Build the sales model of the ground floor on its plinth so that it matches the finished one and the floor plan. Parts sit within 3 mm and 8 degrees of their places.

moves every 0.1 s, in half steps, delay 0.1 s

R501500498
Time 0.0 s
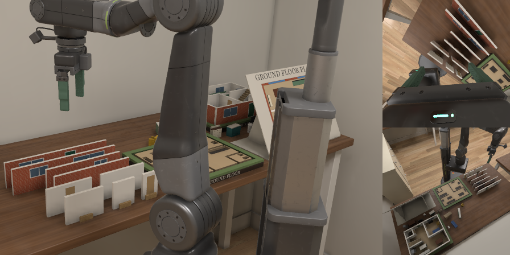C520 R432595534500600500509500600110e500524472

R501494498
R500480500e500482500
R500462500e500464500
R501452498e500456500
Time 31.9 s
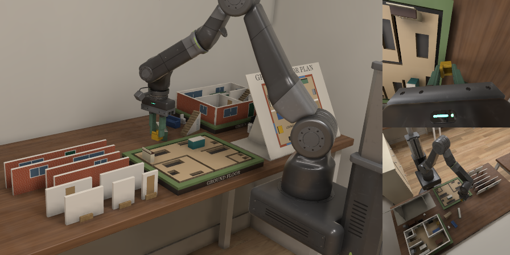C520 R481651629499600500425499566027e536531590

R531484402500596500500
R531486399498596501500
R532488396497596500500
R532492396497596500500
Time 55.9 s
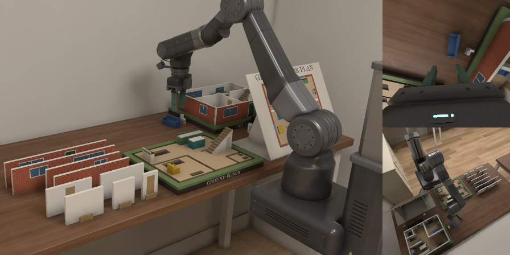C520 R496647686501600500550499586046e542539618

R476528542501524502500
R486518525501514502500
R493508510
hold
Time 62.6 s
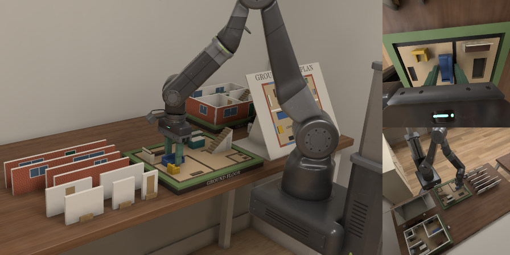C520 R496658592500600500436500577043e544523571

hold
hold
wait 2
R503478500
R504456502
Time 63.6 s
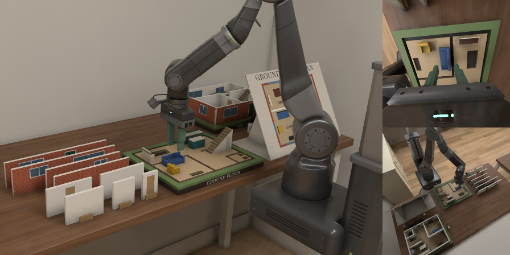C520 R499643597500600500436500577038e557517572

R564452582
R567450590
R568450592
R568452592
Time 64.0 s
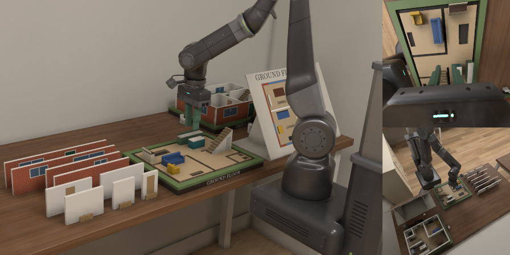C520 R511634613500600500436500577026e567514575

R568450594
R566450595
R569456596
R572462594
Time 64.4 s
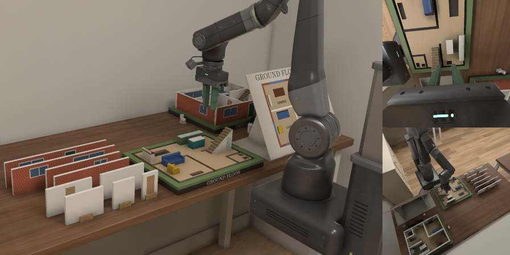C520 R525624633500600500436500577026e577512578

R572464594502502499500
R570464595
R571480599
R572496601
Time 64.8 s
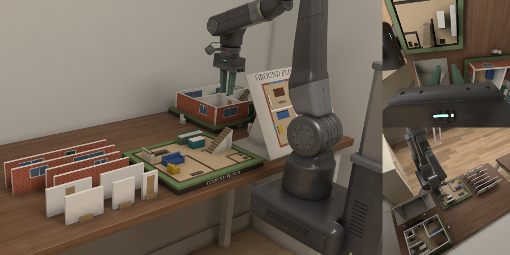C520 R540616653499600500437500578026e580512582

R569506600
R564510597
R561528589
R561548582
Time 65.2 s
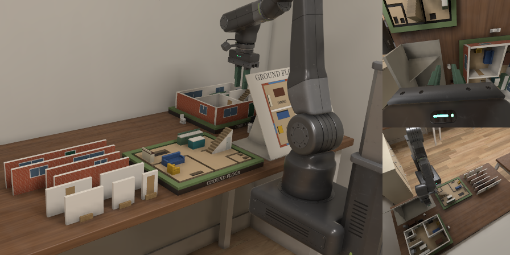C520 R555618674499600500437500578026e579515594

R561564579
R559574579
R553576578
R546574575
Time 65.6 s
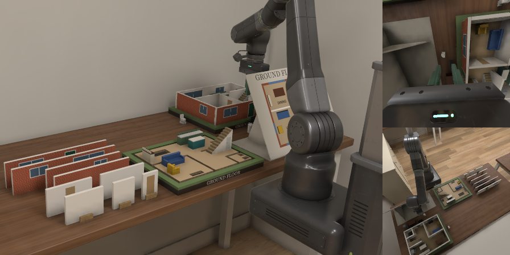C520 R568632691500600500437500578026e578521611

R534572557
R520568535
R508552514
R502534503
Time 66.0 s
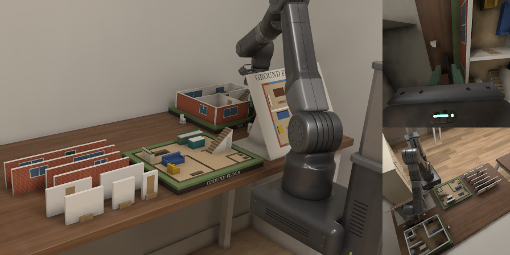C520 R574647701500600500437500578026e578530627

R500516497
hold
hold
hold
hold
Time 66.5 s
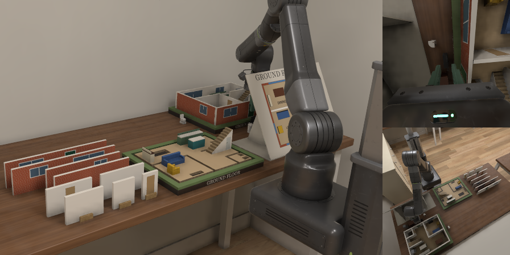C520 R574650702500600500437500578026e577532630

hold
R498498497
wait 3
R502512496
R504530495
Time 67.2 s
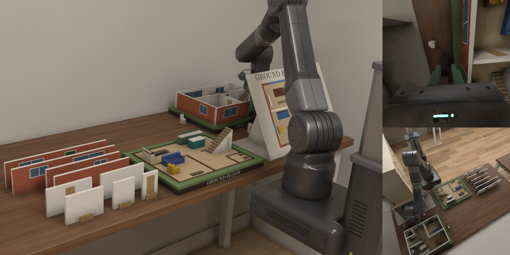C520 R574650701500600500437500578026e577532629

R504546495500498500500
R502550496
R502540496
R502522496
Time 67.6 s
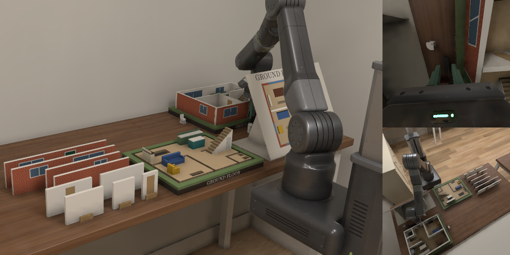C520 R574659701500600500436500577026e576536634

R502508499
hold
hold
R500498497500500500483
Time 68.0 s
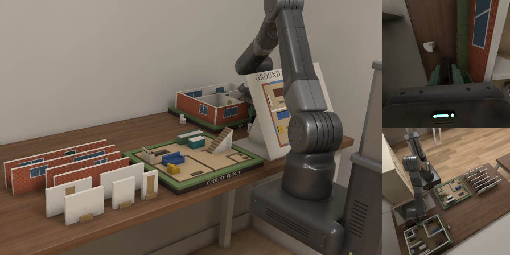C520 R575662701500600500436500577026e576537636

hold
hold
hold
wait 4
R499480496
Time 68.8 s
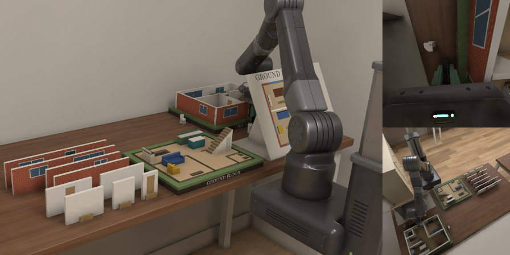C520 R575662701500600500436500577015e576537636

R497456492500502500500
R487432482500510500500
R477416472500522500500
R469404461500532500500
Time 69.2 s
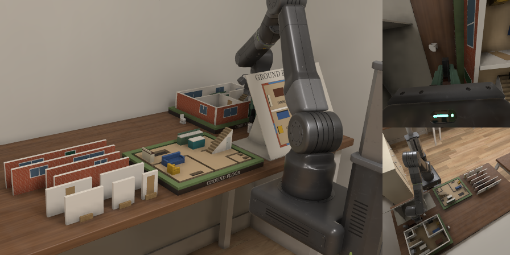C520 R573652699500600500440500580015e576533630

R463398452500538500500
R462398446500540500500
R459402443500544500500
R452418433498550501500
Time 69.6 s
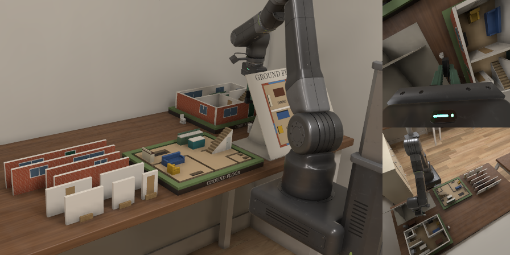C520 R564628687500600501470499595015e578520609

R446436421498558501500
R443458410500566500500
R442478406500570500500
R442490401498572501500
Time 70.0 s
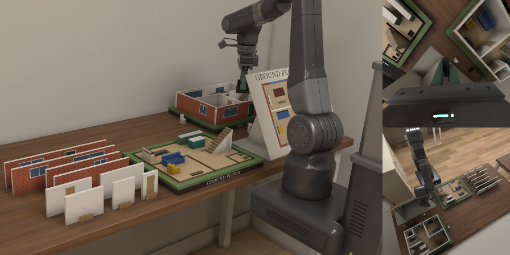C520 R552618669501600501516498599015e579514592

R441496397498576501500
R443502393498576501500
R445506392498576501500
R449514394500576503500
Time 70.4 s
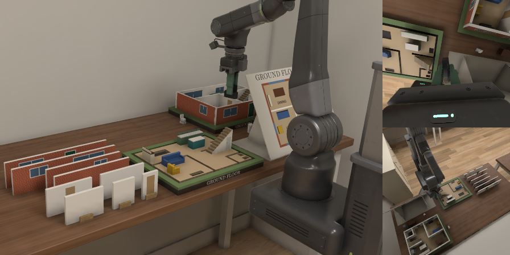C520 R541618650501600501561499579015e581512582

R451524397500574503500
R456534401498572501500
R457542403498570501500
R458546400498570501500
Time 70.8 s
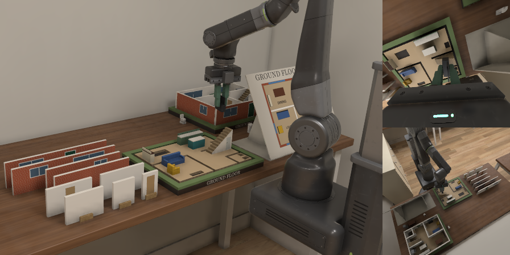C520 R531624628501600501593499536015e583511574

R461548398498570501500
R461550398498570501500
R461552400500570503500
R462552402500570503500
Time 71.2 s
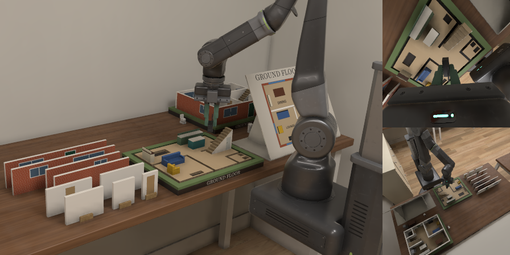C520 R523634607501600501599499485015e580511571

R465552400498570501500
R468548400498568501500
R471546405498562501500
R479546426498548501500
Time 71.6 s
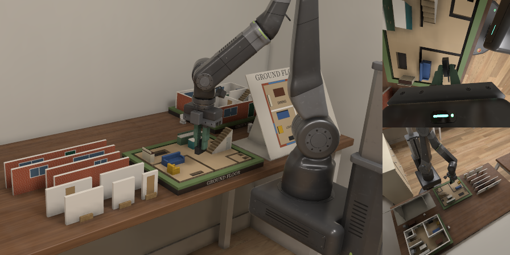C520 R515644586501600501579500439015e571513568

R489544451498534501500
R496534474498518501500
R497520490498508501500
R500512497
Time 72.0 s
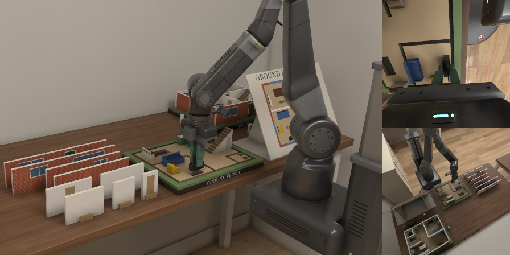C520 R513653576501600500564500423015e560516563

R503506500
hold
R501500502
hold
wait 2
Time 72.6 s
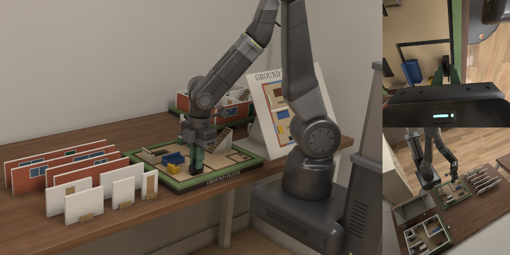C520 R513654576500600500564500423015e559516563

hold
R503500500
R504500502
hold
R501500502
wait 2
R503500500
R506504501
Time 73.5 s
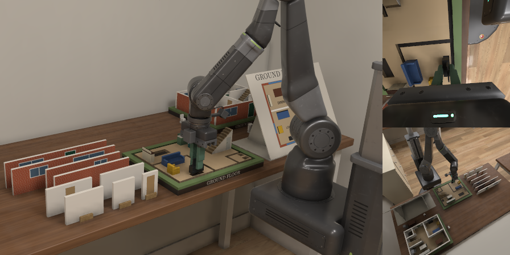C520 R513654576500600500564500423015e559516563

R506508501
R504510502
R501510502
R501510502
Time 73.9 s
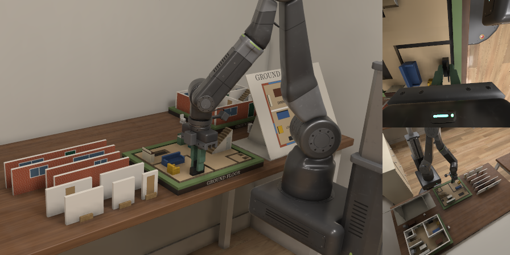C520 R514656576500600500564500423015e558517563

R503508500
R503508500
R502506503
R501500502
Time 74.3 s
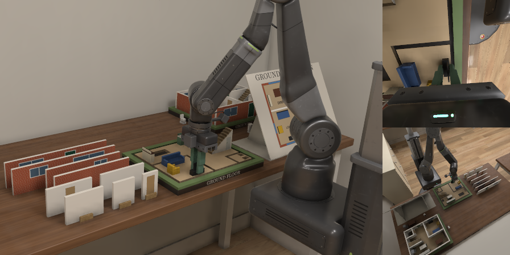C520 R514658576500600500564500423015e556517563

hold
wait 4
R503500500500500500514
R503500500502500499509
hold
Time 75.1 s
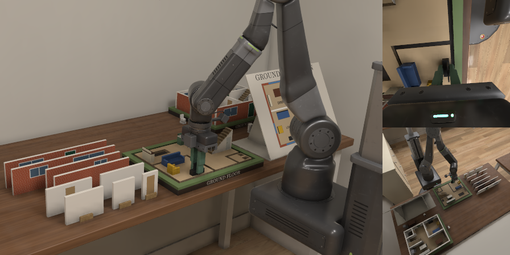C520 R514658576500600500564500423015e556517563

R504500502500500500500
hold
R501498502
hold
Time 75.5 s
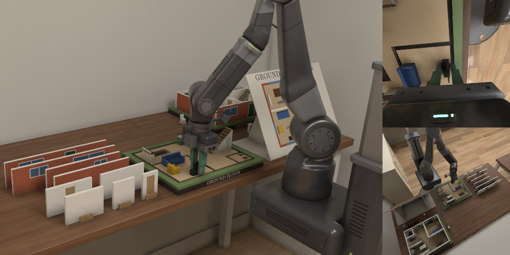C520 R514658577500600500564500423024e556517563

hold
R500478500
R500454503
R501438504
R501436512500496500500
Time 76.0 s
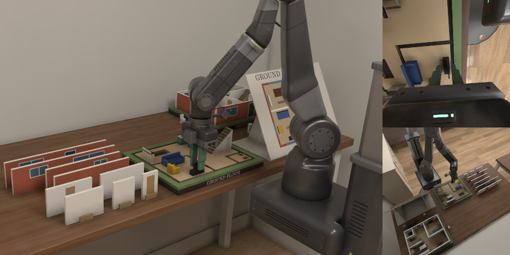C520 R514653577500600500564500423024e561515564

R498450536500486500500
R497470564500476500500
R491486595500466500500
R491494617502460499500
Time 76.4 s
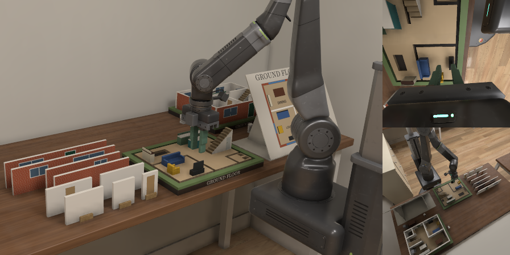C520 R513642584500600500571500430024e570513567

R489496626502456499500
R489496626500454500500
R490496627500454500500
R494498632502454499500
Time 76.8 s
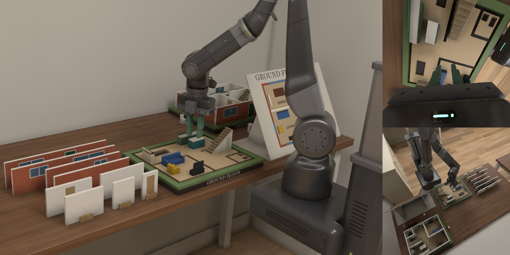C520 R511641609500600499589500455024e564515576

R494498632503454500500
R493498631503454500500
R493502628502454499500
R492506626502454499500
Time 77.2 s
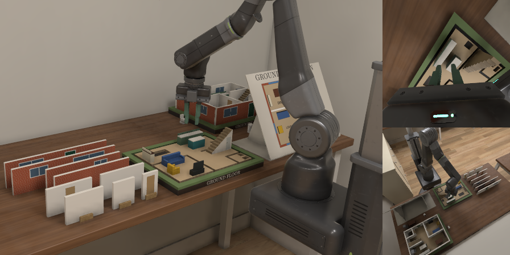C520 R509640641500600500600500492024e556521593

R485510624501456502500
R481514622501456502500
R483518620502456499500
R486520621502454499500
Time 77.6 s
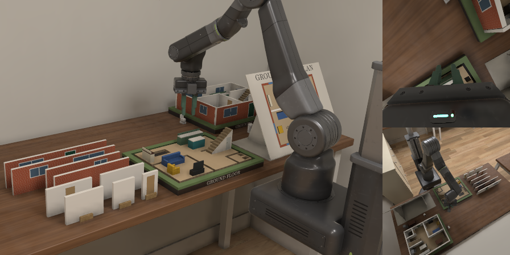C520 R506642664500600499598500521024e550528605

R487524623503454500500
R487528620501458502500
R490528606501462502500
R491526587503468500500
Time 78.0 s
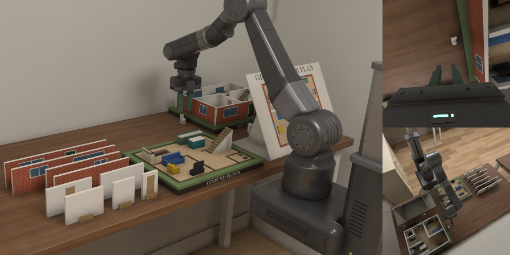C520 R503649693500600499584500554024e542545626

R495520558503478500500
R499516533500488500500
R499506513500494500500
hold
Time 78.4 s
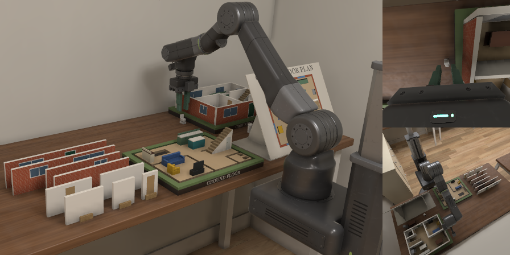C520 R502653704500600500575500566024e541552632

hold
R500500497
hold
hold
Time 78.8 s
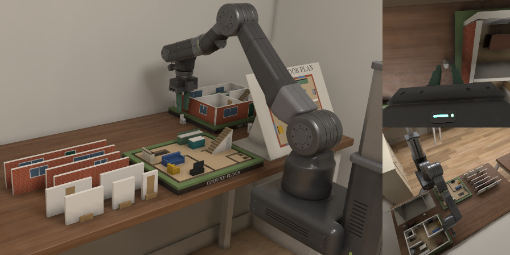C520 R502653705500600500575500566024e540552632

R500498497
hold
R500498497
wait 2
R502516496
R502534496500498500500
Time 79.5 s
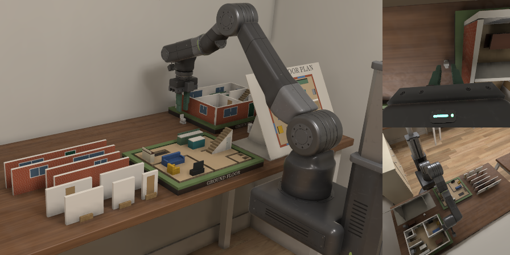C520 R501653704500600500575500566024e540551632

R502538496500496500500
R503528498
R503514498
hold
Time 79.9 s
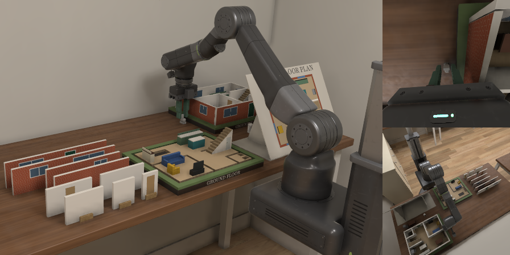C520 R502661704500600500574500568024e539554633

hold
R502498499500500500485
R503500498
hold
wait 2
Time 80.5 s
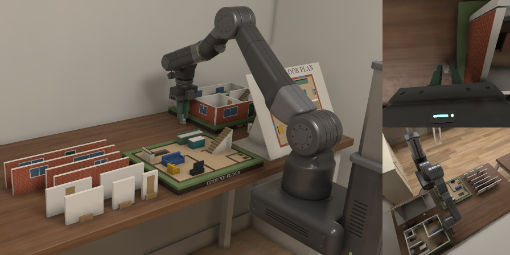C520 R502661704500600500574500568014e539554633

hold
hold
R500498497501500502490
hold
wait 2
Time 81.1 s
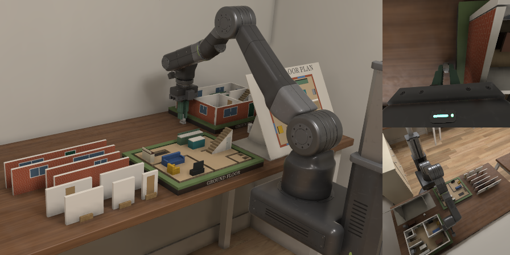C520 R502661704500600500574500568014e539554633

R505478497
R510458490500504500500
R521446470500514500500
R530444449499524498500
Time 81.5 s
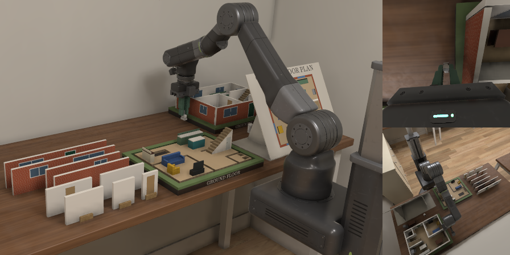C520 R504655702500600500575500566014e541551632

R540438425500534500500
R548434409500542500500
R553434403500546500500
R556440406499548498500
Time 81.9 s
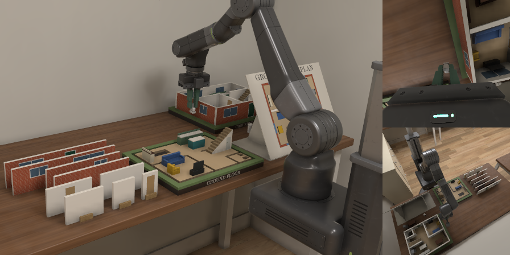C520 R514641683500600501592500539014e552531615

R556442406499548498500
R555442404497548500500
R553440406497548500500
R552442408499548498500
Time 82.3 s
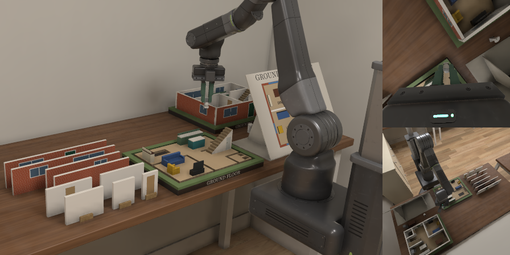C520 R524630666500600501600500509014e562521601

R551444407500546500500
R551450407500544500500
R549474418498540501500
R547506432497536500500
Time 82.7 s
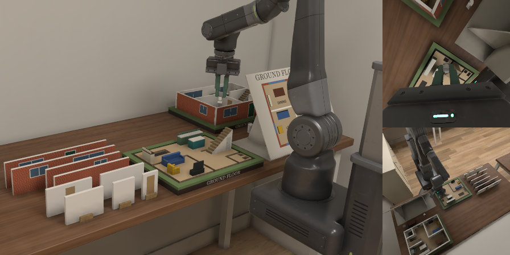C520 R535619646500600501597500476014e578513583

R547540435499536498500
R546562427500538500500
R546572420500540500500
R545576419500542500500
